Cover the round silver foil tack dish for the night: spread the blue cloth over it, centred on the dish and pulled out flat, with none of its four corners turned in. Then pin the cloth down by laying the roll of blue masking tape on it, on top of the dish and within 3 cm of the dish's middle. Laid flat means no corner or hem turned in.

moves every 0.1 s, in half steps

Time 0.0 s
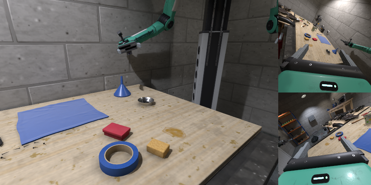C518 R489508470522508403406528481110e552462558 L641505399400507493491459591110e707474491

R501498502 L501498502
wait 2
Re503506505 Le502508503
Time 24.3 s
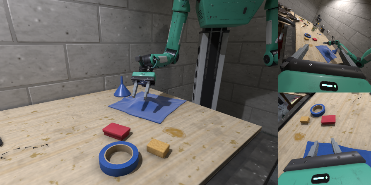C518 R500560408479566428404501529044e559523531 L641505399400507493491459591110e715523491

R496506390498490501505
R496506390498490501500
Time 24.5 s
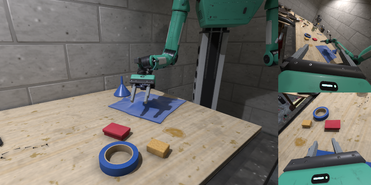C518 R499561396481565427403501526049e555524521 L641505399400507493491459591110e715523491

R497506391498490501497
R496504390497490499500
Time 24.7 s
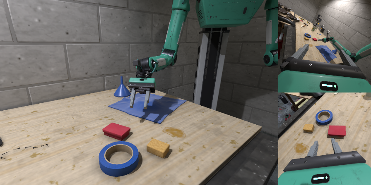C518 R499562385484565426402501522046e551523511 L641505399400507493491459591110e715523491

R496506390497490499500
R494506391498490501500
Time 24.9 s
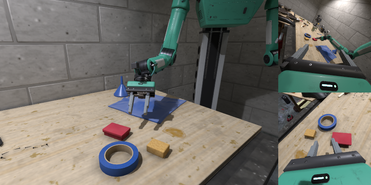C518 R498563373487564425402501518046e547522501 L641505399400507493491459591110e715523491

R495506392498490501500e470472395
R495504392498490501500e474464392
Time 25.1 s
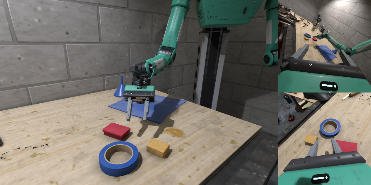C518 R497563362489564424401501515046e543519490 L641505399400507493491459591110e715523491

R498504396498490501500e474458392
R498504410498492501500
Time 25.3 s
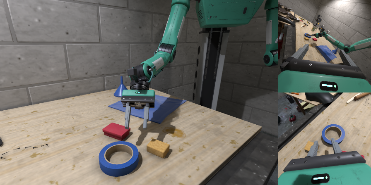C518 R497564351492563423401500511046e540515479 L641505399400507493491459591110e715523491

R498504432498494501500
R500500464
